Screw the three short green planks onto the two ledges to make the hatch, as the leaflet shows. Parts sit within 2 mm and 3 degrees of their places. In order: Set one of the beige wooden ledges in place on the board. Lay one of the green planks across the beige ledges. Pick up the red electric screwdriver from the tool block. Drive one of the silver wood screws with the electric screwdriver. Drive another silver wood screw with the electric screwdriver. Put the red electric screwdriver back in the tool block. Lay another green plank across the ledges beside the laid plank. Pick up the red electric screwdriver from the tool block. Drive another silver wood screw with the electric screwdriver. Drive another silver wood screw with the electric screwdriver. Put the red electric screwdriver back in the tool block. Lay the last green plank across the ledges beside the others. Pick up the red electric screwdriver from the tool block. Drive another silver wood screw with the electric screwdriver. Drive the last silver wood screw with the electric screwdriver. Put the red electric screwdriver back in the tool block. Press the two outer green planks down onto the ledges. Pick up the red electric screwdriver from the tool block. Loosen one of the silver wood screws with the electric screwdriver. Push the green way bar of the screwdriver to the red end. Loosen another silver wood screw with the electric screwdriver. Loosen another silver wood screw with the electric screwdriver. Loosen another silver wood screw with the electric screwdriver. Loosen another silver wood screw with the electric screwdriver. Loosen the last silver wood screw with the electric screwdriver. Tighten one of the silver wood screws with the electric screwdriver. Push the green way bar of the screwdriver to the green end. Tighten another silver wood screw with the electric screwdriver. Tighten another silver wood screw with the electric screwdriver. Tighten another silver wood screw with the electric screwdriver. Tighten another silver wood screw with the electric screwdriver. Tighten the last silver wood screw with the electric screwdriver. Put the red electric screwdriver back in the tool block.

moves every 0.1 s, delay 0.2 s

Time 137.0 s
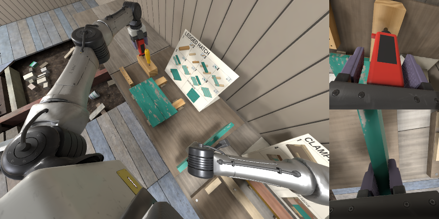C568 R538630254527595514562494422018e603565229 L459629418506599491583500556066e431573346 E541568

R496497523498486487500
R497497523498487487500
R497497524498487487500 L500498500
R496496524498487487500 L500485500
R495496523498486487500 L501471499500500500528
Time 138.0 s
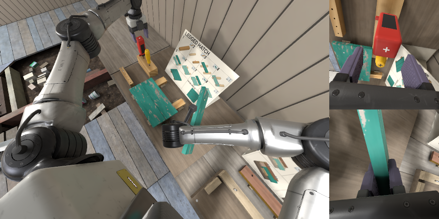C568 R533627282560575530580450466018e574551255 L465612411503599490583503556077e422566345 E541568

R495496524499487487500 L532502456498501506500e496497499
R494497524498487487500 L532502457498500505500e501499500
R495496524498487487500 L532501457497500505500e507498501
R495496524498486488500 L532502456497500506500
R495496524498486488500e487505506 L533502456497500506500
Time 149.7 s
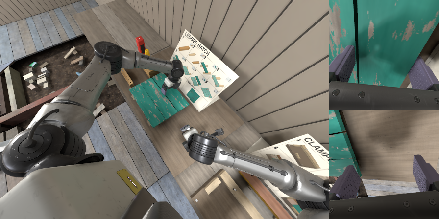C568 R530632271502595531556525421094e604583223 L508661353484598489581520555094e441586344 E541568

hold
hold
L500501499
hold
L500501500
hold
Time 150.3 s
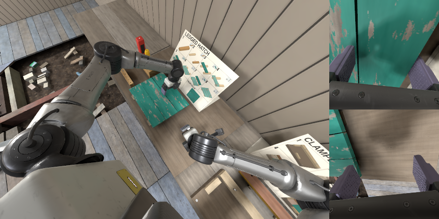C568 R530632271502595531556525421094e604583223 L508661353483598489581520555094e441586344 E541568

hold
L502491501
L502481502
L496469504502500499500
L487460506504500498500
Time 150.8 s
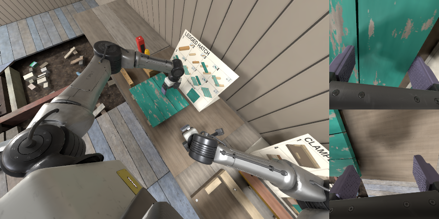C568 R530632270502595531556525421094e604583224 L508659353484598488581520555094e441585344 E541568

L475458510507500496500e462474503
L467462514509501494500e453475500
L464464515510501493500
L464464515511500493500
L464464516510500493500
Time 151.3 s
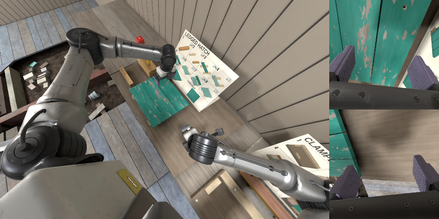C568 R530632271501595532556525421094e604583223 L495636359492600503583505556094e419572344 E541568

L464464518509501494500
L465467523508501494500
L468470529505500494472
L471476536501500496500
L475482542498500497500e490494494
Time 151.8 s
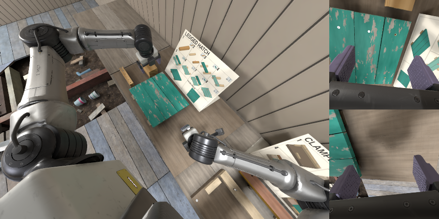C568 R530632270501595532556525421094e604583223 L477619368504598518583487554094e399567338 E541568

L481489547494500498500e504495501
L485494550491500499500e517497507
L488498551490501500500e528498512
L489499550490501500500
L491500545490500500500
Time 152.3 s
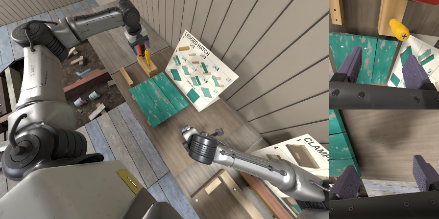C568 R530632270502595531556525421094e604583224 L464612396509599506583489555066e399564339 E541568

L492501539491500501500
L494502534493500501500
L495501528494500501500
L497501518496500501500
L500501508
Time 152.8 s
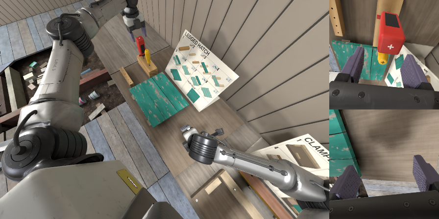C568 R530632271502595532556525421094e604583224 L459612416509599490583498556066e424565345 E541568

hold
hold
L500500500
L500505500
L501515498501501501500
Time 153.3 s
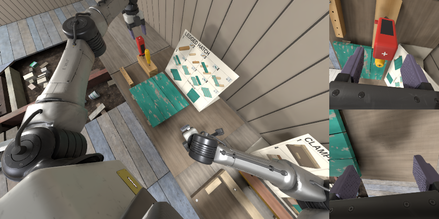C568 R530632271502595531556525421094e604583224 L459612418508599489583500556066e430565346 E541568

L501524497
L500527498501500500500
L500526500
L501521501
L501514501
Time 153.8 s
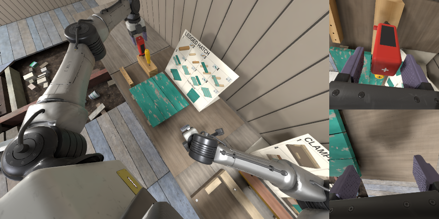C568 R530632270502595531556525421094e604583224 L459624418507599490583500556066e428571346 E541568

L500507500
hold
hold
L500500500500500500465
L500500500
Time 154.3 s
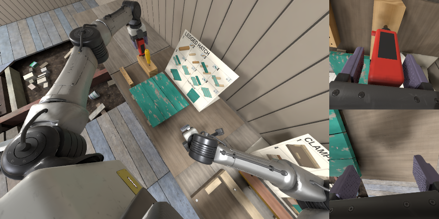C568 R530632271502595531556525421094e604583223 L460627418508599490583499556066e429573346 E541568

hold
hold
hold
hold
hold
hold
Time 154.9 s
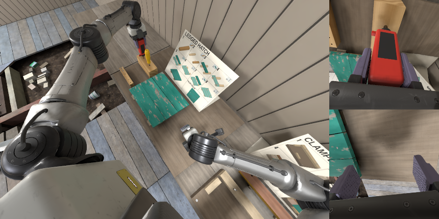C568 R530632271502595531556525421094e604583224 L460627418508599490583499556042e429573346 E541568

hold
hold
L500487500
L500472500
L500458500
Re500500500 L497453499e492476500
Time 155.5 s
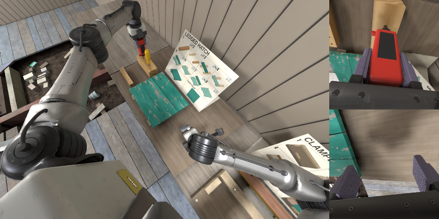C568 R530632270502595531556525421094e604583224 L460624418507599490583499555042e428570346 E541568

L486464491e473480498
L472481483e452489492
L462496477499500500500
L458503474
L458506474
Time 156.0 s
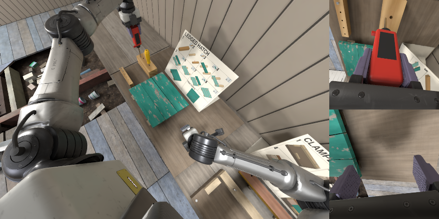C568 R530632271502595531556525421094e604583223 L452607413507599490583499555042e410563342 E541568

L458506475
L459505476
L462505477499500500500
L470504482
L480503488
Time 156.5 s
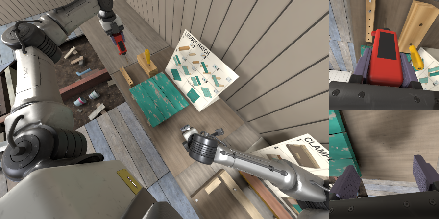C568 R530632270501595531556525421094e604583224 L429610399507599490583500555042e385565331 E541568

L490501495
hold
hold
hold
L500507500
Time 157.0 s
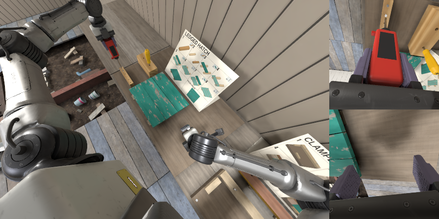C568 R530632270502595531556525421094e604583224 L422612394507599489583500555042e380566327 E541568

L500515500
L500515500499500499500
L500510501
L500505501
hold
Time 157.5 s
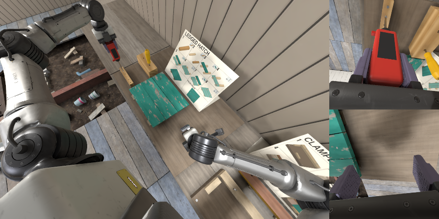C568 R530632270502595531556525421094e604583224 L422617394508599488583500555042e380567328 E541568

hold
hold
hold
hold
hold
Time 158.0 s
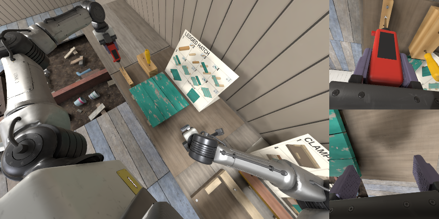C568 R530632271502595531556525421094e604583223 L422618394508599488583500556042e380567327 E541568

L500492500
L500483500
L500475501
L502472500
L516476494
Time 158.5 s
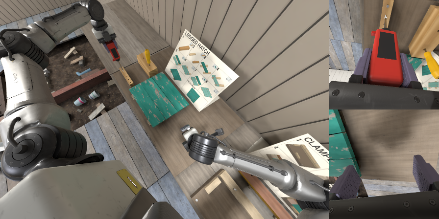C568 R530632270502595531556525421094e604583224 L422615394508599488583500555042e380566328 E541568

L532483487
Re500501500 L544491482e508495506
L549496480500500500500e511496508
L550497479e514498509
L550499479e517497510
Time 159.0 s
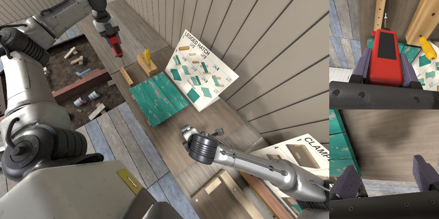C568 R530632270502595531556525421094e604583224 L434605389508599488583500555042e382564329 E541568

L552499479
L552498480
L553498484
L553497488
L553497494
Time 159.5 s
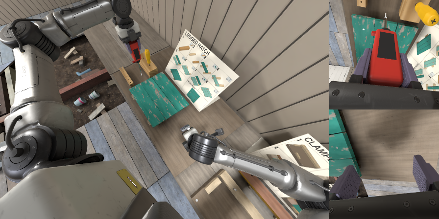C568 R530632270502595531556525421094e604583224 L465604377508599488583500556042e396563337 E541568

L550498499e542494514
L540498501
L527497501
L513498500
L504499500
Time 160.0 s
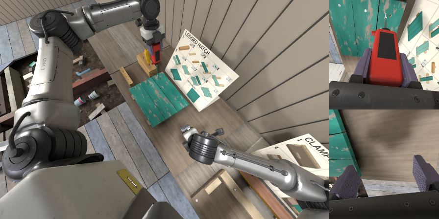C568 R530632270502595531556525421094e604583224 L489603375508599488583500555042e413560343 E541568

hold
hold
L500506501
L500512502
L499514502
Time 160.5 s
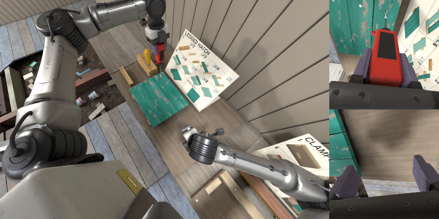C568 R530632270502595531556525421094e604583224 L493603375508599488583500556042e416561344 E541568

L500513501
L500514501
L500513501
L500508499
hold
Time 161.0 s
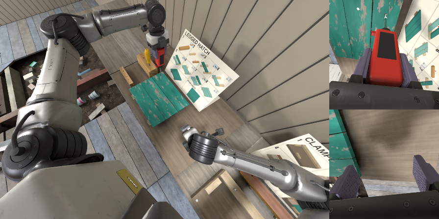C568 R530632270502595531556525421094e604583224 L493611376508599488583500556042e416564344 E541568

L499504498
hold
hold
hold
L499504498500500501500
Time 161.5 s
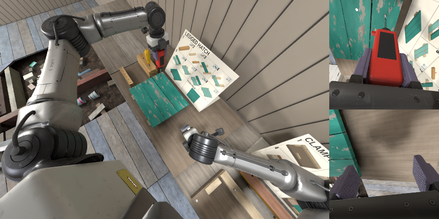C568 R530632271502595532556525421094e604583223 L493612375508599489583499556042e416564344 E541568

hold
L499503499
L498503500
L498502501
L497502500
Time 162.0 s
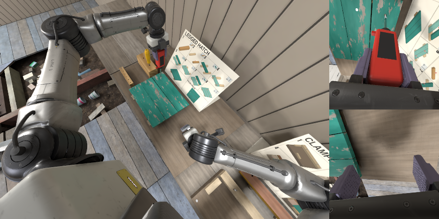C568 R530632271502595532556525421094e604583223 L493611375508599489583500556042e416564344 E541568

L498502498
L499502497
L500502497
L501502497
L502502498
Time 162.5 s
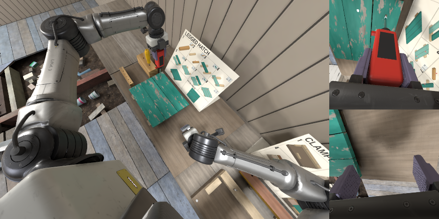C568 R530632271502595532556525421094e604583223 L492612375508599489583500556042e415564344 E541568

L502502499
L502502500
L502502500
L501502501
L500502502
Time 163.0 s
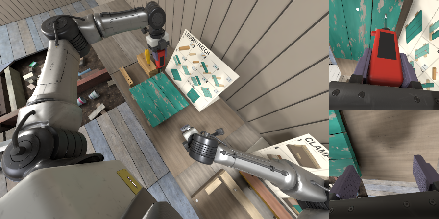C568 R530632271502595532556525421094e604583223 L493612375508599489583500556042e416564344 E541568

L499502502
L498502501
L498502500
L497502500
L498502499
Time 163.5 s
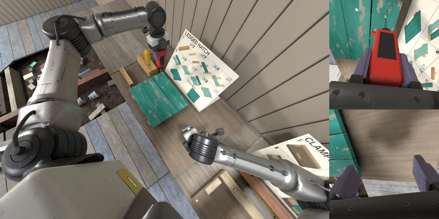C568 R530632271502595532556525421094e604583223 L493612376508599489583500556042e416564344 E541568

L499503498
L500503497
hold
hold
L500503499
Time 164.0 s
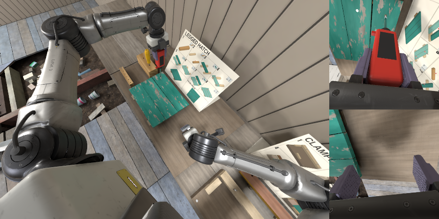C568 R530632271502595532556525421094e604583223 L493612375508599489583500556042e416564344 E541568

hold
hold
hold
hold
L499502500
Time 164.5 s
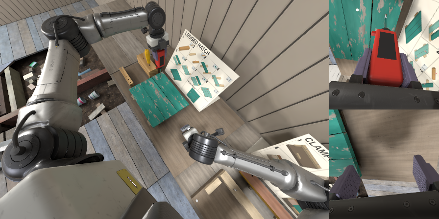C568 R530632271502595532556525421094e604583223 L493612375508599489583500556042e416564344 E541568

L498502502
L497502500
L498502498
L499502497
L500502497
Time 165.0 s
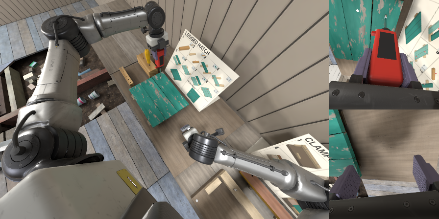C568 R530632271502595532556525421094e604583223 L492612376508599489583500556042e415564344 E541568

L501502497
L502502497
L503502498
L503502499
L502502501
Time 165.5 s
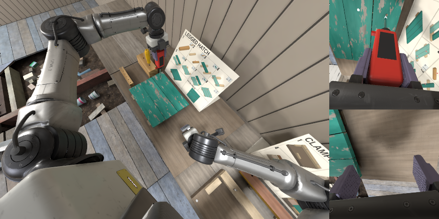C568 R530632271502595532556525421094e604583223 L492612374508599489583500556042e416564344 E541568

L502502501
L501502502
L500502502
L498502502
L498502501
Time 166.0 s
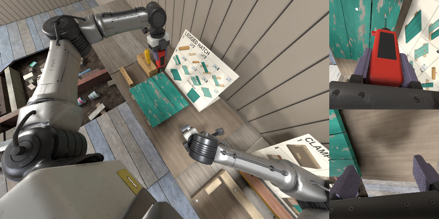C568 R530632271502595532556525421094e604583223 L493612375508599489583500556042e417564344 E541568

L497502500
L497502499
L499502498
L500503497
hold
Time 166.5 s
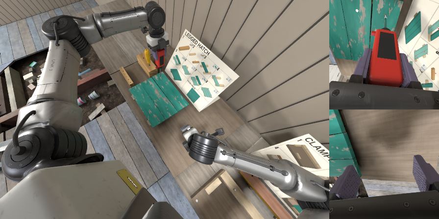C568 R530632271502595532556525421094e604583223 L492612376508599489583500556042e416565344 E541568

hold
L500503499
hold
hold
hold
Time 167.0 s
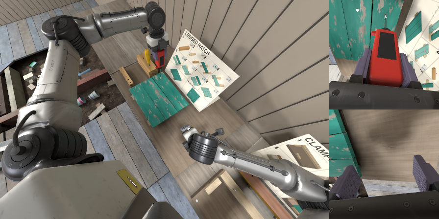C568 R530632271502595532556525421094e604583223 L492612375508599489583500556042e416565344 E541568

hold
R500500499
hold
hold
hold
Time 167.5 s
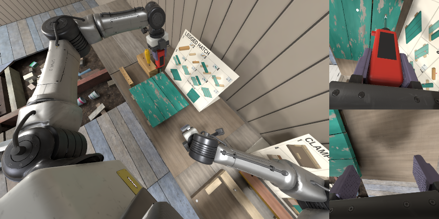C568 R530632271502595532556525421094e604583223 L492612375508599489583500556042e416565344 E541568

hold
hold
hold
hold
hold
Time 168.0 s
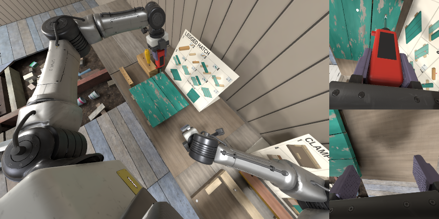C568 R530632271502595532556525421094e604583223 L493612375508599489583500556042e416565344 E541568

hold
hold
hold
hold
hold
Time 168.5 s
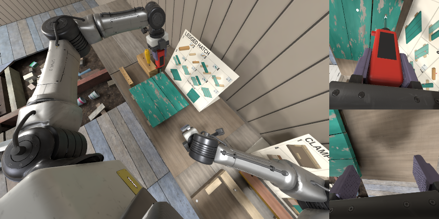C568 R530632271502595532556525421094e604583223 L493612375508599489583500556042e416565344 E541568

hold
hold
hold
hold
hold
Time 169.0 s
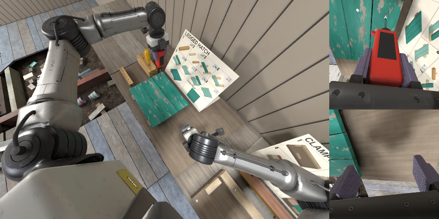C568 R530632271502595532556525421094e604583223 L492612375508599489583500556042e416565344 E541568

hold
hold
hold
hold
hold
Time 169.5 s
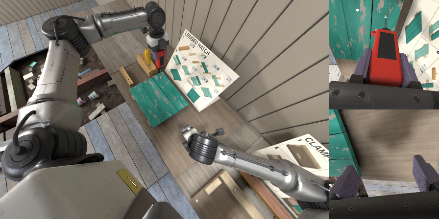C568 R530632271502595532556525421094e604583223 L493612375508599489583500556042e416565344 E541568

hold
hold
hold
hold
hold
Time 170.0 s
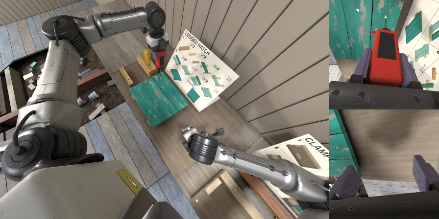C568 R530632271502595532556525421094e604583223 L492612375507599489583500556042e416565344 E541568

hold
hold
hold
hold
hold
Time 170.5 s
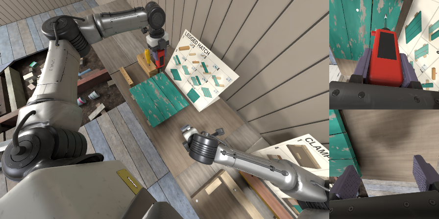C568 R530632271502595532556525421094e604583223 L492611375508599489583500556042e416564344 E541568

hold
hold
hold
hold
hold
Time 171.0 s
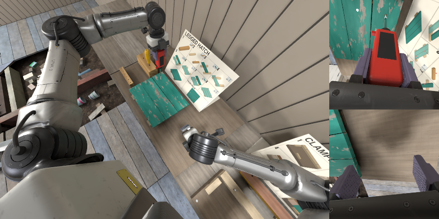C568 R530632271502595532556525421094e604583223 L492612375508599489583500556042e416565344 E541568

hold
L500500500
L500497500
L501496499
hold
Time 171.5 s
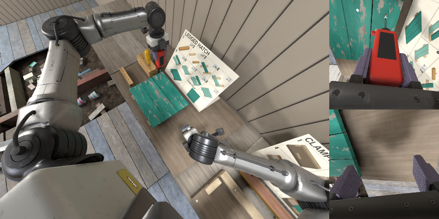C568 R530632270502595531556525421094e604583223 L492611375507599489583500556042e416564344 E541568

L501497500
L500498499
hold
hold
hold
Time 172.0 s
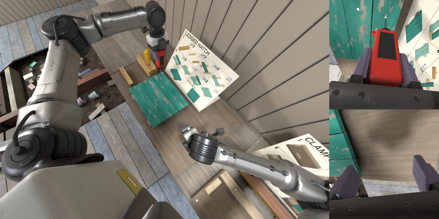C568 R530632270502595531556525421094e604583224 L493611375508599489583500556042e416564344 E541568

L501499500
L501499499
hold
L500499499
L500499499
